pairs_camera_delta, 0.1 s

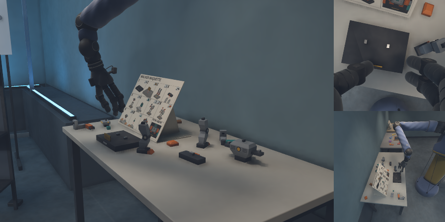R -226 -9 1305, 28 89 36, 67 9 -74, 55, tips 0 -39 176, 15 38 178, -15 39 178. Base. Camera 437, 0 -98 -21

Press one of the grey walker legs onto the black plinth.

position x=+37 y=+0 z=-14 rotation rx=-4.3 ry=-7.6 rz=+2.0 grip=+1 thumb thumb_x=+0 thumb_y=-1 thumb_z=+0 index index_x=+0 index_y=+0 index_z=+0 middle middle_x=+0 middle_y=-1 middle_z=+0 | base forward=+0 left=+0 turn_left=+0.0
